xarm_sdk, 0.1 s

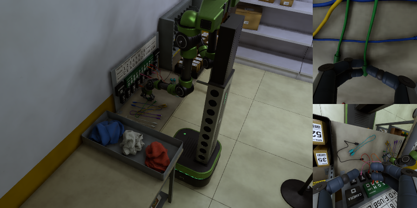R 300 -322 314, 10 46 -88, -24 87 43, 22, tips 0 -20 129, 12 19 131, -12 19 131. L 439 94 10, -1 -18 -98, 99 14 -4, 4, tips 0 11 127, 12 -10 130, -12 -9 131. Base. Camera -433 1564 1490, 35 -66 -67, -88 -48 1
right.set_servo_cartesian([300.2, -321.9, 313.9, 154.0, 11.7, -170.1])
right.set_gripper_position(151)
right.move_thumb(0.0, -20.2, 129.4)
right.move_index(11.5, 19.4, 130.9)
right.move_middle(-11.5, 19.2, 130.5)
left.set_servo_cartesian([439.5, 94.4, 9.7, -177.9, 10.0, 98.6])
left.set_gripper_position(24)
left.move_thumb(0.0, 10.9, 126.9)
left.move_index(11.5, -10.1, 129.9)
left.move_middle(-11.5, -9.4, 130.6)
base.move(0.0, 0.0, 0.0)

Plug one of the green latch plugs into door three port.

right.set_servo_cartesian([300.4, -321.8, 313.7, 154.0, 11.7, -170.1])
right.set_gripper_position(155)
right.move_index(11.5, 19.4, 130.8)
right.move_middle(-11.5, 19.3, 130.4)
left.set_servo_cartesian([442.5, 96.5, 19.1, -178.0, 10.0, 98.6])
left.set_gripper_position(0)
left.move_thumb(0.0, 5.8, 124.4)
left.move_index(11.5, -5.1, 127.2)
left.move_middle(-11.5, -2.5, 126.6)
base.move(0.0, -0.1, 0.0)
